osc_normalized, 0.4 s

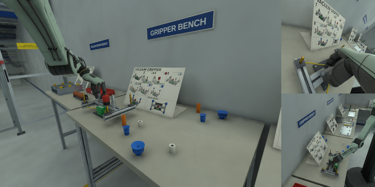R 636 233 953, 0 0 -100, 4 -100 0, 18, tips 18 36 148, 31 74 150, 8 73 150, -13 51 68. Base. Camera -126 -319 1193, 92 31 -26, 30 -95 -7

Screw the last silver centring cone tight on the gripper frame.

[0.002, 0.000, -0.005, 0.000, 0.000, 0.000, 0.68, -0.039, -0.086, 0.023, 0.005, 0.028, 0.012, 0.000, 0.031, 0.008, 0.000, 0.000, 0.000, 0.000, 0.000, 0.000]
